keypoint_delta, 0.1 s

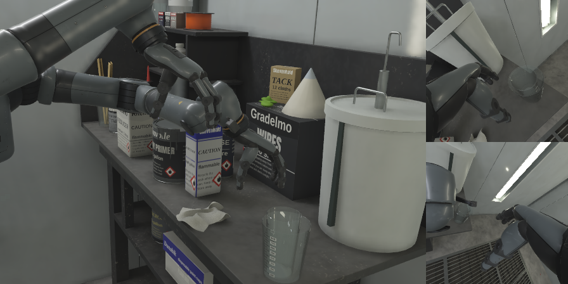R -47 197 796, 0 100 0, 96 0 -27, 96, tips 17 -13 122, 29 106 124, 6 107 125, -18 107 121. L 125 395 956, 1 100 -8, -96 -2 -30, 83, tips 16 3 124, 28 -96 125, 6 -97 124, -17 -97 121. Camera 598, 1 30 95, 100 -3 0

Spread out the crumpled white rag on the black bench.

R500500500 L485499516502500489498501523t500500500i500500500m500500500r500500500
